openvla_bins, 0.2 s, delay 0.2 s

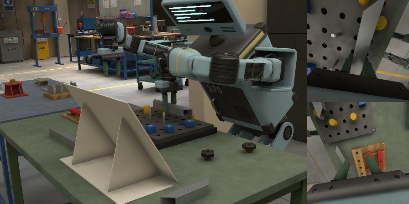R -190 -130 1727, 5 97 22, -82 17 -55, 51. L 69 25 1578, 4 98 22, 82 -16 54, 30. Base. Camera 465, -5 -97 -22

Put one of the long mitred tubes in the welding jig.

128 128 128 128 128 128 119 128 136 130 128 128 128 0 128 128 128
